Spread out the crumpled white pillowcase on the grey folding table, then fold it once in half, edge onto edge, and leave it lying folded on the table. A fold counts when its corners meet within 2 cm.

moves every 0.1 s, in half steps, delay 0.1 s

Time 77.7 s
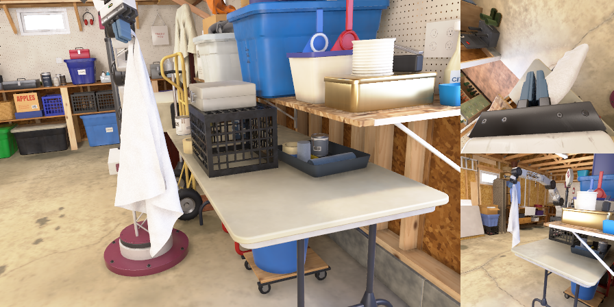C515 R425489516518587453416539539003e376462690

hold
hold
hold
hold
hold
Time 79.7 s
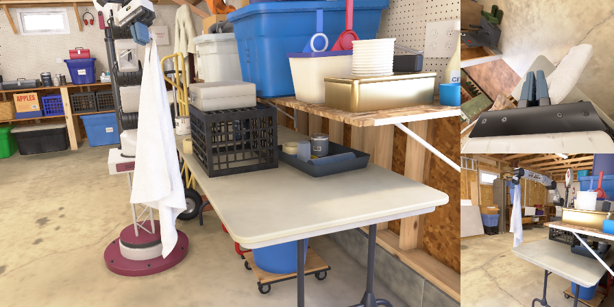C515 R442492518520587454418540540003e383465688

R576514510501500496500
R574514508501500496500
R574516510501502497500
R574518508503502497500
R576516510
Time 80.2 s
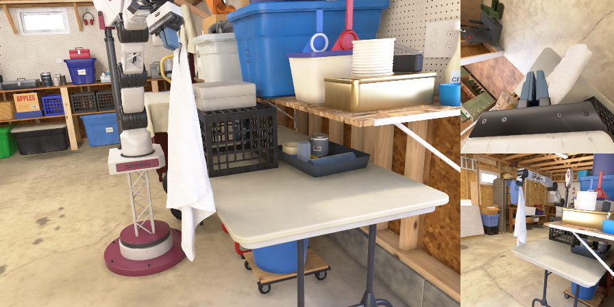C515 R462497520522587455419542542003e392470686

R572516509501500496500
R566514509
R550510505501500497500
R528504504
hold
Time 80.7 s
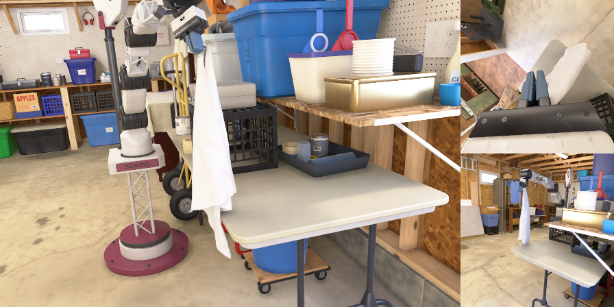C515 R477500522524587456420543542003e399474685

hold
hold
hold
hold
hold
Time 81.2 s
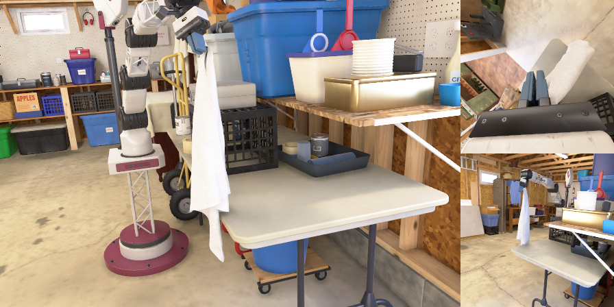C515 R477500522524587456420543542003e399474685

hold
hold
hold
hold
hold
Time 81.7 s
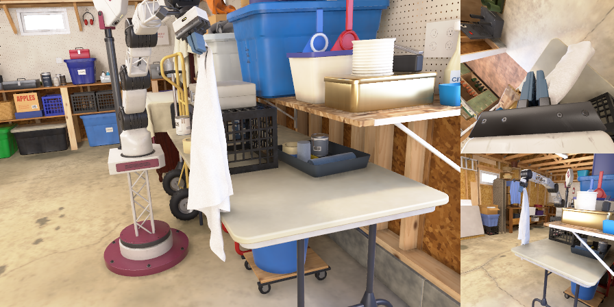C515 R477500522524587456420543542003e399474685

hold
hold
hold
hold
hold
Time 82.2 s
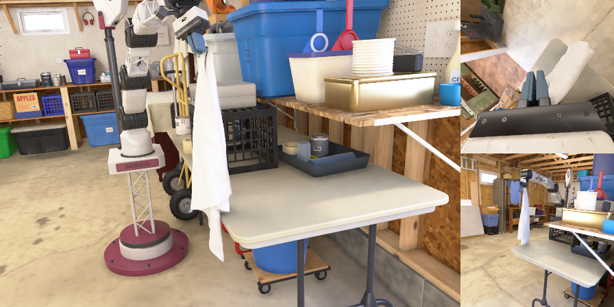C515 R477500522524587456420543542003e399474685

hold
hold
hold
hold
hold
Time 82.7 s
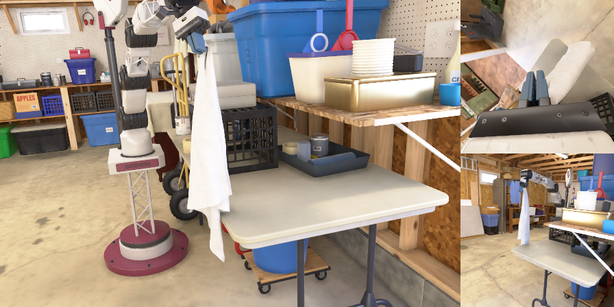C515 R477500522524587456420543542003e399474685

hold
hold
hold
hold
hold
